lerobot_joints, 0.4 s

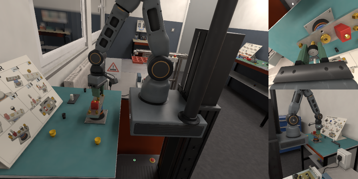R joints 6 13 141 0 27 -165, 345 -29 121, 0 0 -100, 37 93 0, 28. Torso joints 552. Base. Camera 234 634 480, -10 -89 -44, -99 6 10
{"j1.pos": 5.8, "j2.pos": 12.5, "j3.pos": 140.9, "j4.pos": 0.4, "j5.pos": 26.7, "j6.pos": -164.7, "grip.pos": 30, "t1.pos": 552.3, "forward.pos": 0.0, "left.pos": 0.0, "turn_left.pos": 0.0}

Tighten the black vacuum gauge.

{"j1.pos": 5.9, "j2.pos": 12.5, "j3.pos": 141.0, "j4.pos": 0.5, "j5.pos": 26.4, "j6.pos": -124.2, "grip.pos": 0, "t1.pos": 552.3, "forward.pos": 0.0, "left.pos": 0.0, "turn_left.pos": 0.0}
